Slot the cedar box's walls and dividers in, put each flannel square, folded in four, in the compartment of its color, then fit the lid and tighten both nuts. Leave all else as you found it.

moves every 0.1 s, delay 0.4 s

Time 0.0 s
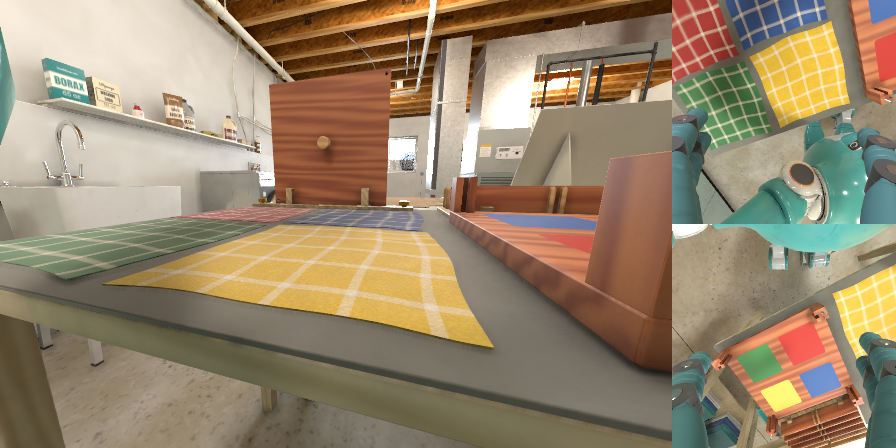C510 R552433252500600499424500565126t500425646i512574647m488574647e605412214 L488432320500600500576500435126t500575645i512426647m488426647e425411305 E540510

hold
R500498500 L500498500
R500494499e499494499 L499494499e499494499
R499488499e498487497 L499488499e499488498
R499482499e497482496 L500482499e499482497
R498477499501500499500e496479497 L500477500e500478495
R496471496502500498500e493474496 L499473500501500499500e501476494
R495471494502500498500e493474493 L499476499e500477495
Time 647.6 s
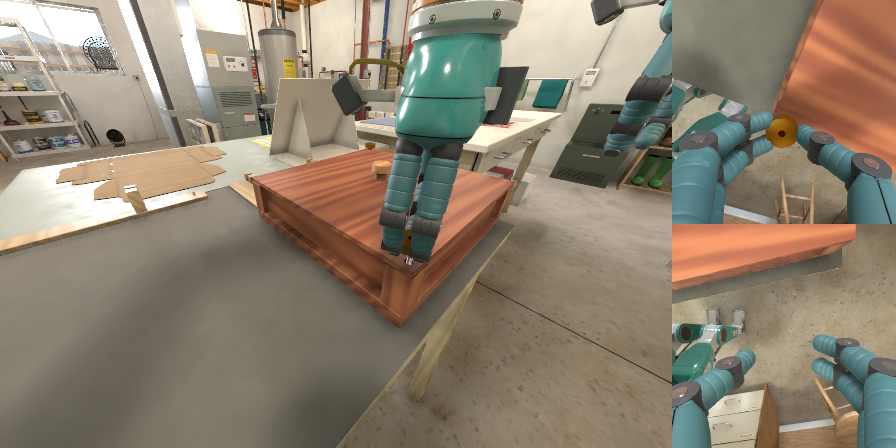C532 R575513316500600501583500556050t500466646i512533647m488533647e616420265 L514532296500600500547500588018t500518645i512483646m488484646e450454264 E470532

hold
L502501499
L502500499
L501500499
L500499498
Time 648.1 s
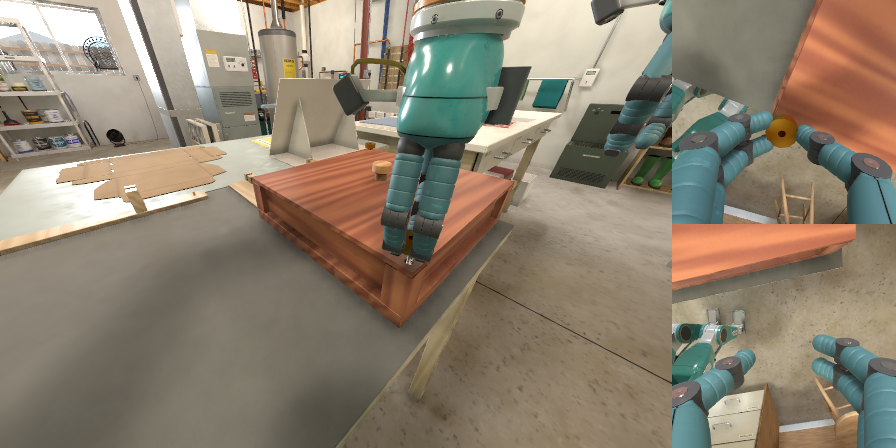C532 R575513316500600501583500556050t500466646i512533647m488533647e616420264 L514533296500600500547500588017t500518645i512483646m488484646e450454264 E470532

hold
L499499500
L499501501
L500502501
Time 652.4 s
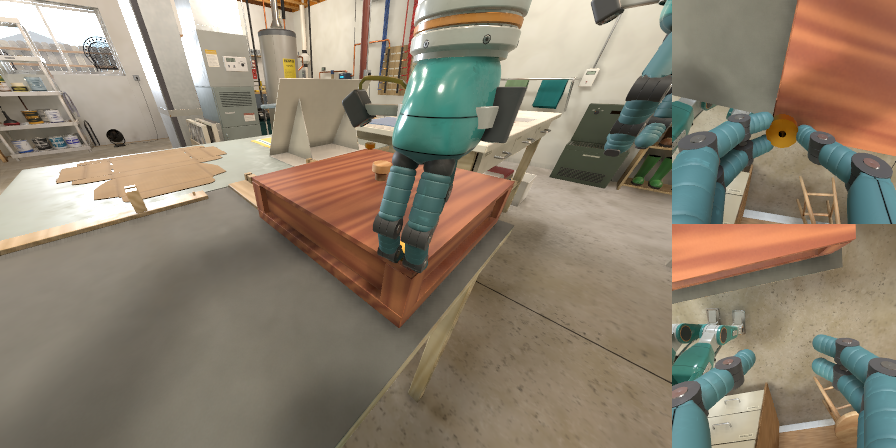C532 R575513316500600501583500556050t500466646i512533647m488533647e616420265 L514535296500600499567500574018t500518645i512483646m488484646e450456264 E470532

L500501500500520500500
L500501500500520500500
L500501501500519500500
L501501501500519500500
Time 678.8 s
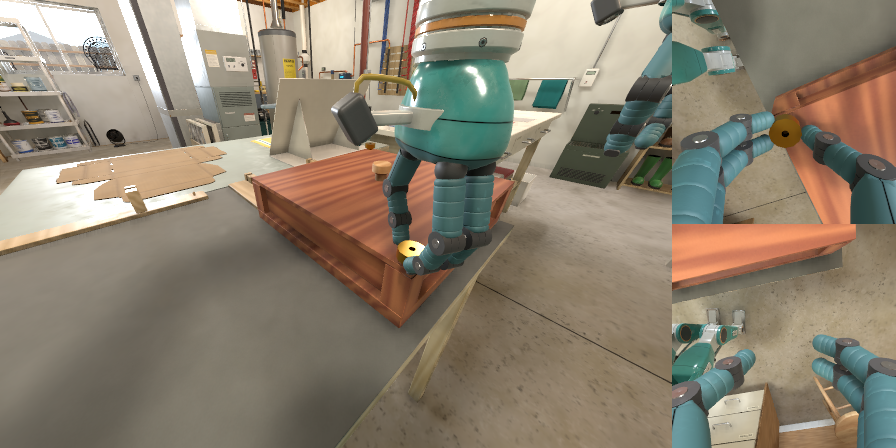C532 R575513316500600501583500556050t500466646i512533647m488533647e616420265 L514535295499600500472500596021t500522645i512484647m488484646e449459264 E470532

L500500500500525500500
L500500500500540500500i500507498
L500500501500551500500
L500500501500555500500
L500500501500555500500t500493498
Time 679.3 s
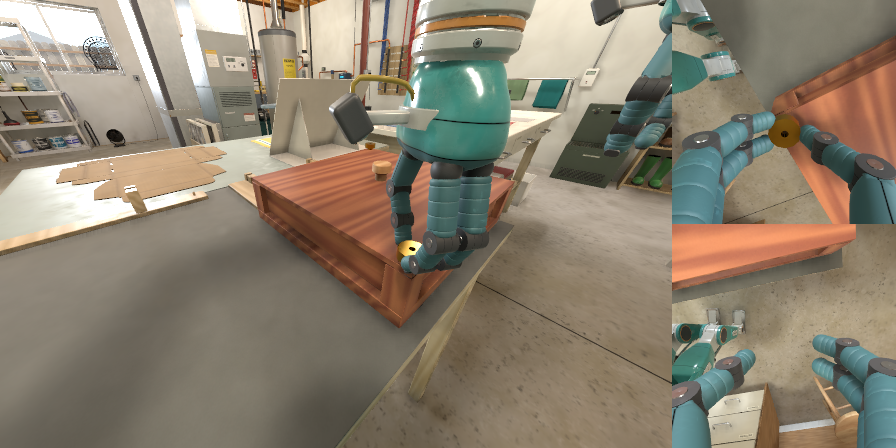C532 R575513316500600501583500556050t500466646i512533647m488533647e616420265 L514535295499600500491500600020t500521645i512484647m488484646e449459264 E470532

L500500501500555500500t500492497i500508497m500507498
L500500501500555500500t500491497i500509497
L500500501500556500500m500508498
L500499501500556499500m500508497
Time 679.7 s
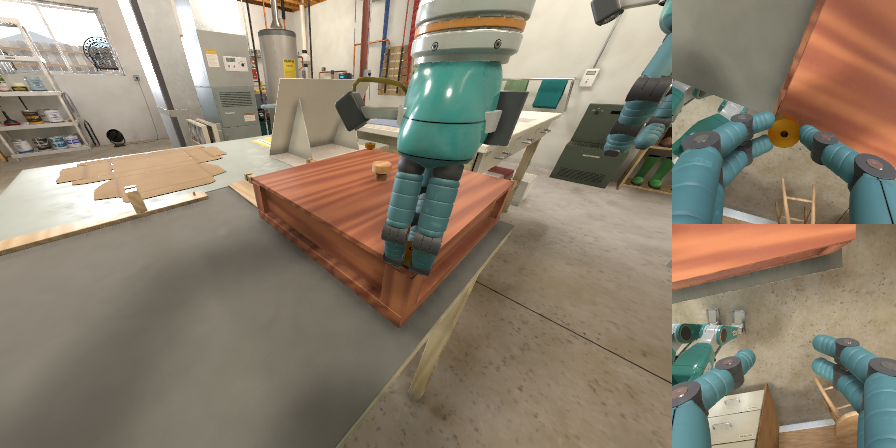C532 R575513316500600501583500556050t500466646i512533647m488533647e616420265 L514535295500600500565500576020t500521645i512484647m488484646e448461265 E470532

L501499501500555499500
L501499501500555500500
L501499500500555500500
L501499500500556500500
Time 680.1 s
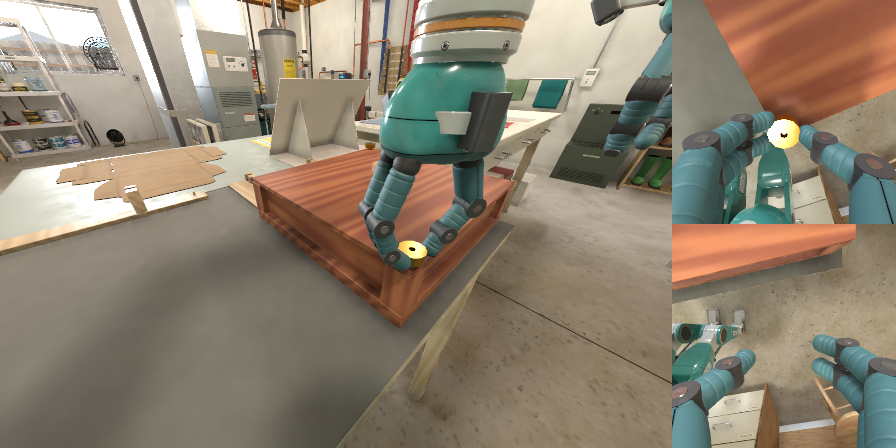C532 R575513316500600501583500556050t500466646i512533647m488533647e616420265 L514535296500600500600500503019t500521645i512484647m488484646e447463265 E470532

L501499500500555499500
L501499500500555499500
L501499500500556500500
L502499500500556500500
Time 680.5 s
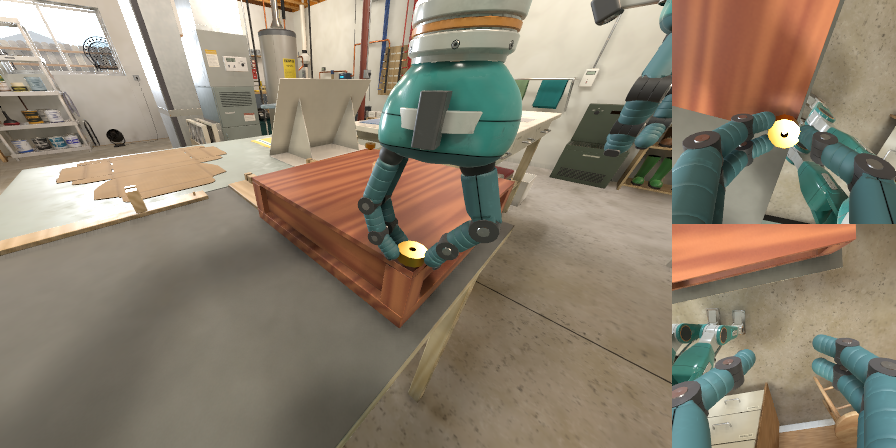C532 R575513316500600501583500556050t500466646i512533647m488533647e616420264 L514535296500600500569500428019t500521645i512485647m488484646e447464265 E470532

L501499500500555500500
L501500500500553500500
L501500500500543500500
L501499500500530500500
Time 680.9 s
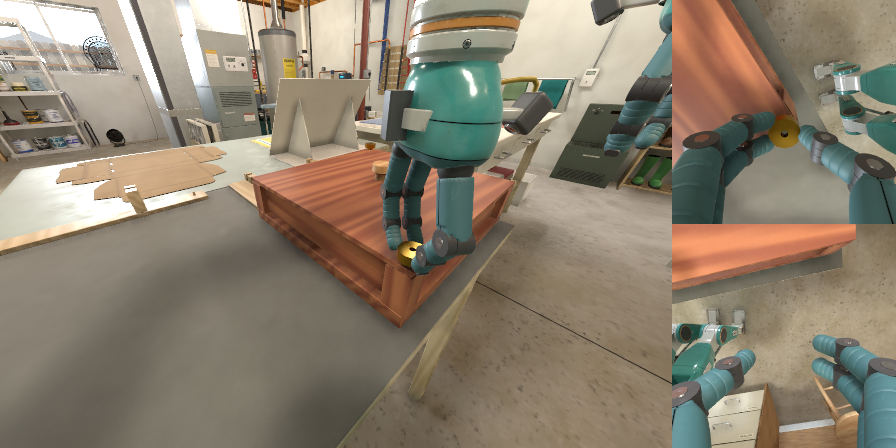C532 R575513316500600501583500556050t500466646i512533647m488533647e616420264 L514535295500600500493500400019t500521645i512485647m488484646e447465265 E470532

L501499499500516500500
hold
hold
Lm500507498
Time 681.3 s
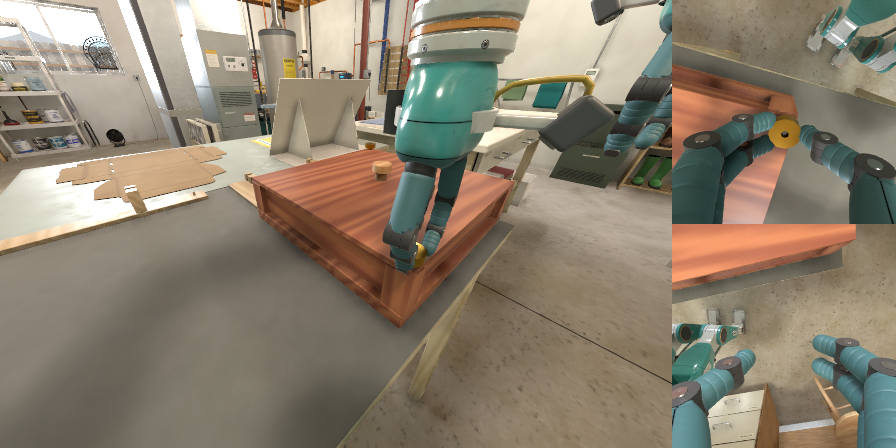C532 R575513316500600501583500556050t500466646i512533647m488533647e616420264 L514536295500600500435500424019t500521645i512485647m488484646e447466265 E470532

Lt500496499i500504499m500503499
Lt500501500i500499500m500499500
Lt500502500i500498500m500498500
L500500500t500502500i500497500m500497500
Lt500503500i500496500m500497500
Lt500506500i500490500m500493500
Lt500504500m500493500
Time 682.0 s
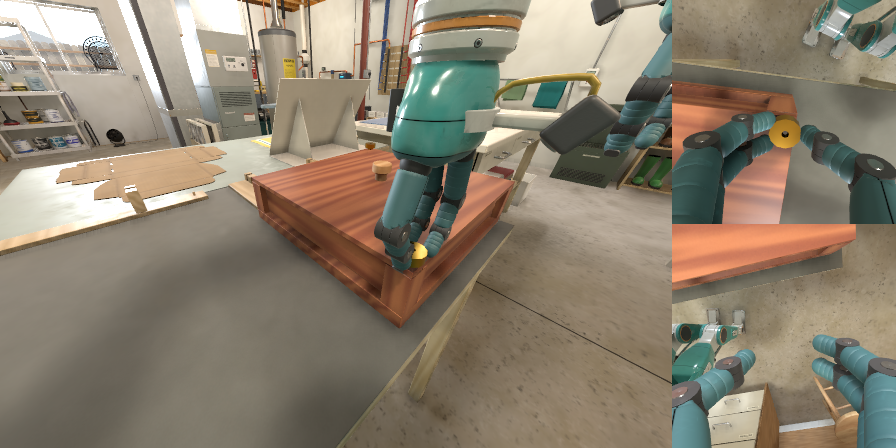C532 R575513316500600501583500556050t500466646i512533647m488533647e616420264 L515535295500600500431500428023t500523646i512484647m488482646e447466265 E470532

Lt500501500i500494500
hold
hold
L500500500
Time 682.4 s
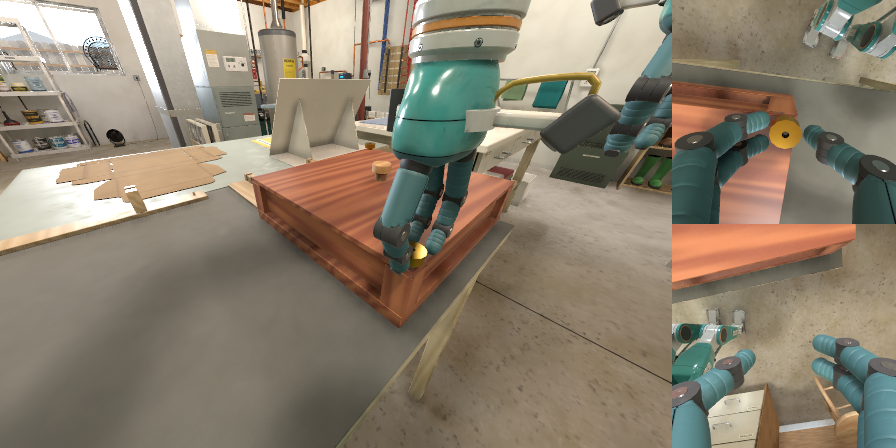C532 R575513316500600501583500556050t500466646i512533647m488533647e616420265 L515535295500600500431500427035t500528646i512476647m488476646e447466265 E470532

hold
L500500499500493500500
L500500500500481500500
L500500500500467500500
L500500500500455500500
L500500500500448500500
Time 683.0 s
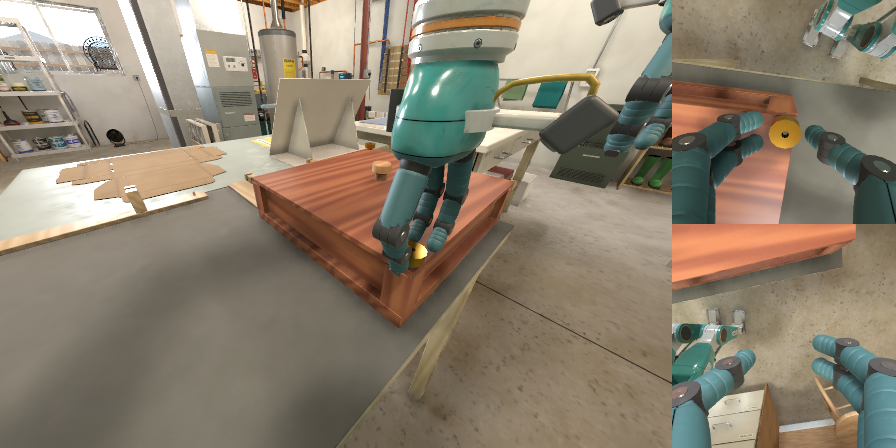C532 R575513316500600501583500556050t500466646i512533647m488533647e616420265 L515535295500600500432500426036t500527646i512474647m488474646e447466265 E470532

L500500500500445500500
L500500500500444500500
L500499500500445500500
L500499500500445500500
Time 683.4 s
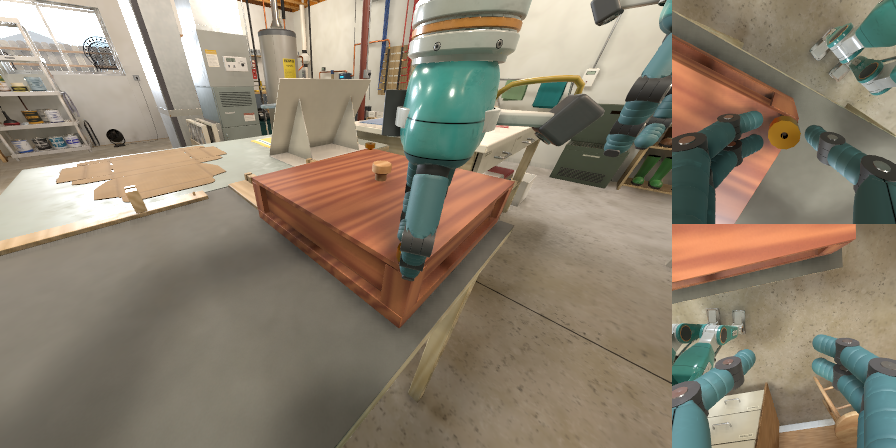C532 R575513316500600501583500556050t500466646i512533647m488533647e616420265 L515535295500600500481500402037t500527646i512474647m488474646e447465265 E470532

L500500500500445500500
L500500500500445500500
L500500500500445500500
L500500500500444500500
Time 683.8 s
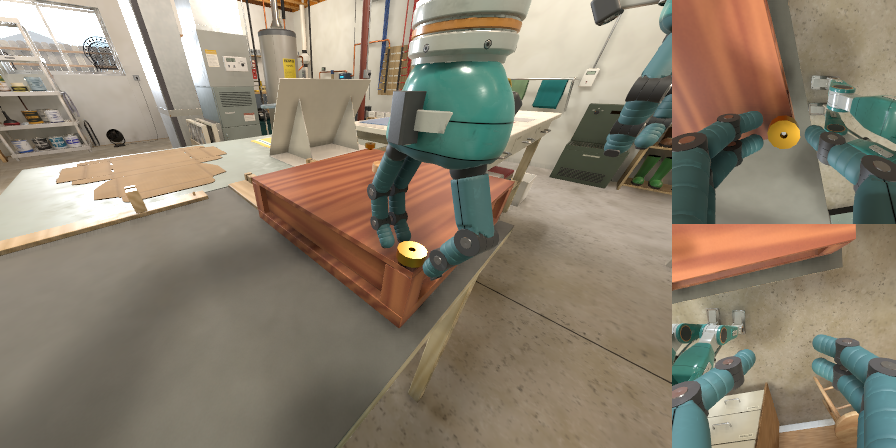C532 R575513316500600501583500556050t500466646i512533647m488533647e616420265 L514535296500600500561500421037t500527646i512474647m488474646e447464265 E470532

L500501500500445500500
L500500500500445500500
L501500500500445500500
L501500500500445500500e503492500
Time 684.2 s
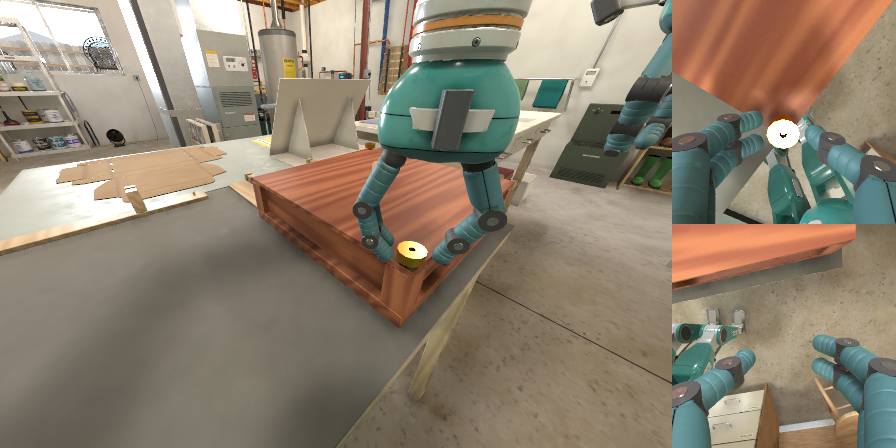C532 R575513316500600501583500556050t500466646i512533647m488533647e616420264 L514535296501600500600499492037t500527646i512474647m488474646e447463265 E470532

L500500500500445500500e503492500
L499500500500445501500
L500500500500445500500
L500500500500452500500
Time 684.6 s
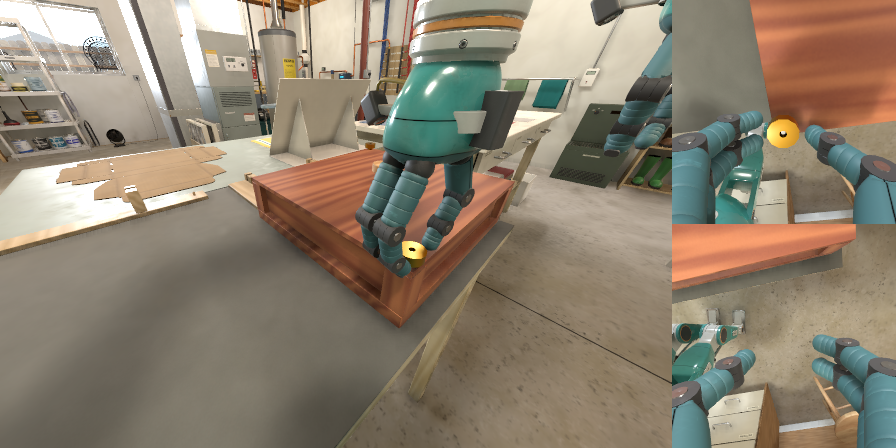C532 R575513316500600501583500556050t500466646i512533647m488533647e616420265 L514536295500600500573499569037t500527646i512474647m488474646e448461265 E470532

L499500500500464500500
L500500500500477500500
hold
hold
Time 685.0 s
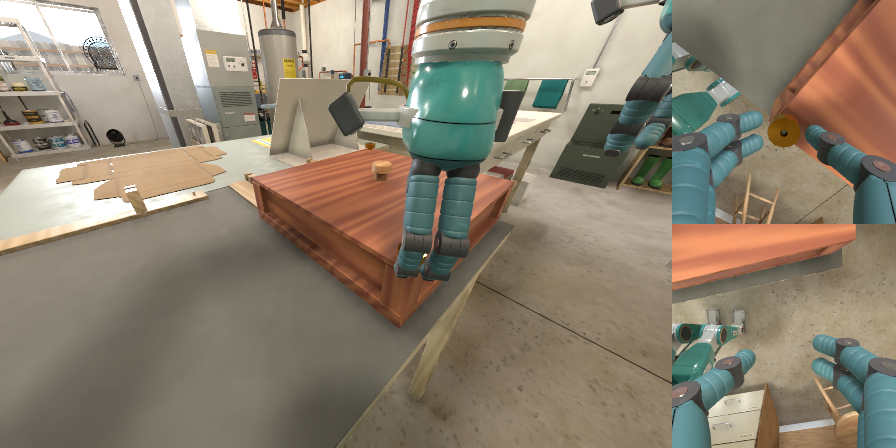C532 R575513316500600501583500556050t500466646i512533647m488533647e616420264 L514536295500600500499500600037t500527646i512474647m488474646e449459264 E470532

L500500500500500500500t500499500i500501500
Lt500495500i500505500m500504500
Lt500495500
Lt500495500i500505500m500504500
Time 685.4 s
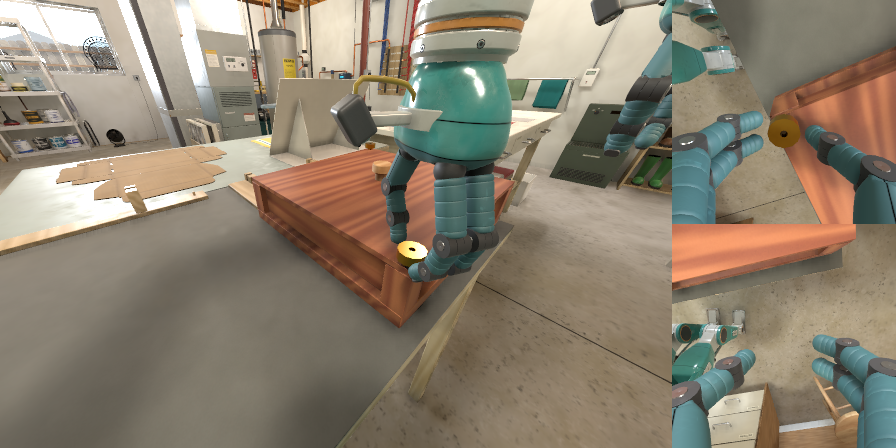C532 R575513316500600501583500556050t500466646i512533647m488533647e616420264 L514535295500600500471500596036t500527646i512474647m488474646e449458264 E470532

Lt500495500i500505500m500504500
Lt500495500i500505500m500504500
Lt500500499i500506500m500504500
Lt500501499i500501499m500504500
Li500500499m500504500
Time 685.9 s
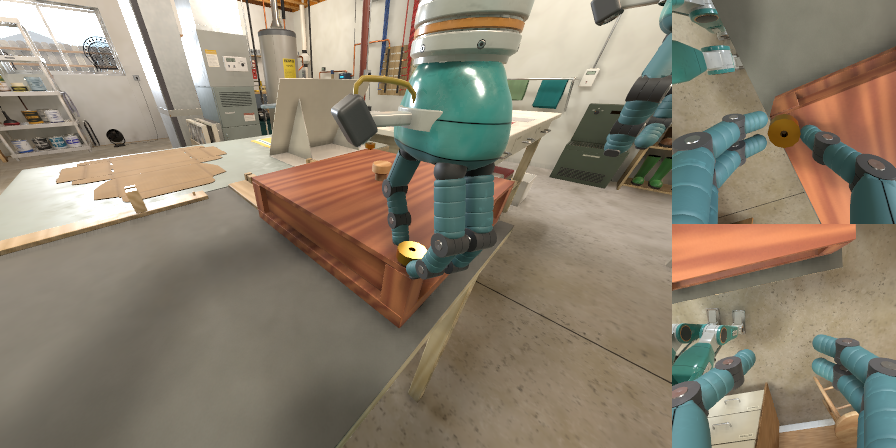C532 R575513316500600501583500556050t500466646i512533647m488533647e616420264 L514536295500600500471500596026t500522646i512479647m488478646e449458264 E470532

Lm500504500
Lm500505500
Lt500498500i500502500m500501500
Lt500494499i500505499m500503499
Lt500495499i500504499
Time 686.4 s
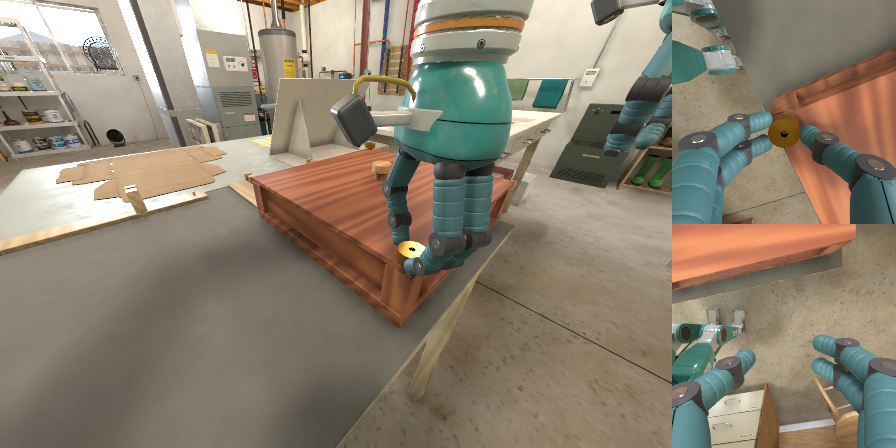C532 R575513316500600501583500556050t500466646i512533647m488533647e616420265 L514536295500600500471500596022t500522645i512481646m488484647e449458264 E470532

L500500501500507500500m500503498
L500500500500519500500t500495498i500504499m500504498
L500500500500533500500t500494498i500505498m500505498
L500500500500546500500
L500500500500553500500t500493498i500506498m500506498
L500499500500555500500
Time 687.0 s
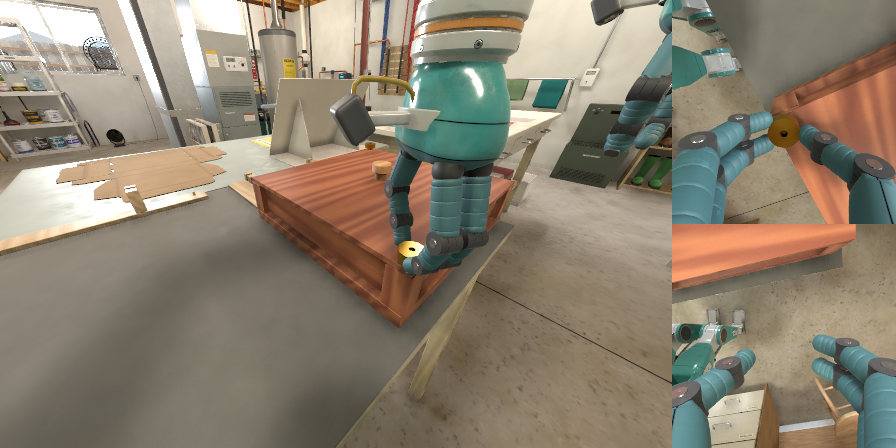C532 R575513316500600501583500556050t500466646i512533647m488533647e616420264 L514536295500600500484500599020t500521645i512482646m488485646e449459264 E470532

L500499500500555500500t500493498i500507498m500507498
L500499501500555500500t500492497i500508498
L500500500500556500500t500491497m500508498
L500500500500555500500t500492497m500508497
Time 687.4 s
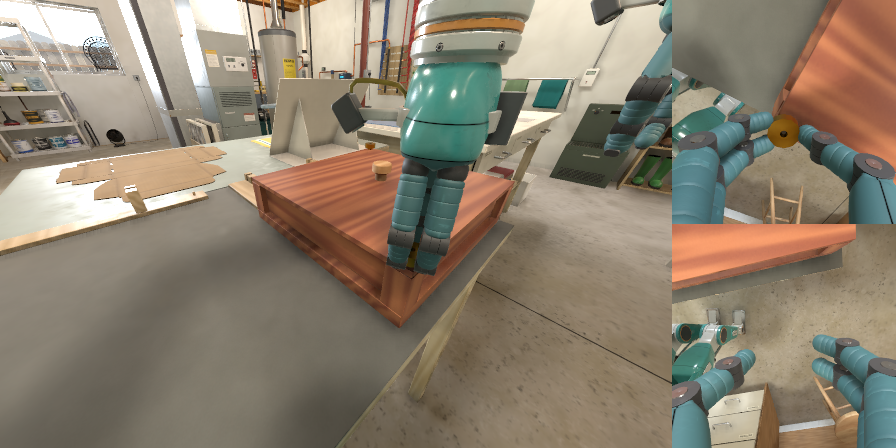C532 R575513316500600501583500556050t500466646i512533647m488533647e616420264 L514536295500600500557500582019t500520645i512482646m488485646e448461265 E470532

L500500500500555500500t500491497m500509497
L500500501500556499500m500508497
L501500501500556499500
L501500501500555500500
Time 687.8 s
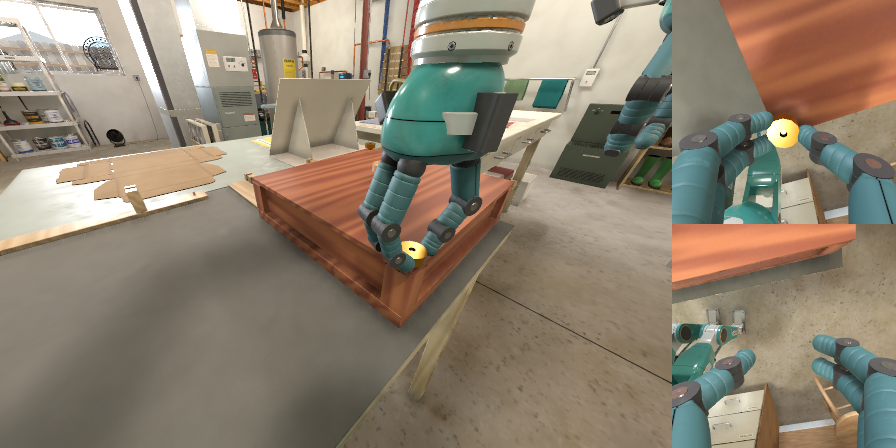C532 R575513316500600501583500556050t500466646i512533647m488533647e616420264 L514536295500600500599500514019t500520645i512483646m488485646e448462265 E470532

L501500501500555500500
L501500500500555500500
L501500500500555500500
L501499500500555500500
